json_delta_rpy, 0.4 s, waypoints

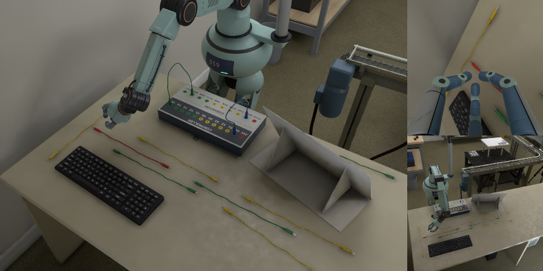R 616 -188 94, 1 -69 -72, -3 72 -69, 16, tips 0 -16 147, 14 8 147, -14 9 147. Base. Camera 1336 759 1147, -58 -39 -71, -56 83 0

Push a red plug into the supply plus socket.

{"arm": {"position": {"x": 15.4, "y": -20.0, "z": -46.6}, "rotation": {"roll": -3.3, "pitch": -0.3, "yaw": -1.1}, "grip": 0.11, "thumb": {"thumb_x": 0.0, "thumb_y": -0.3, "thumb_z": -0.1}, "index": {"index_x": -0.2, "index_y": -0.1, "index_z": 0.0}, "middle": {"middle_x": 0.0, "middle_y": 0.3, "middle_z": 0.0}}, "base": {"forward": 0.1, "left": 0.1, "turn_left": 0.0}}
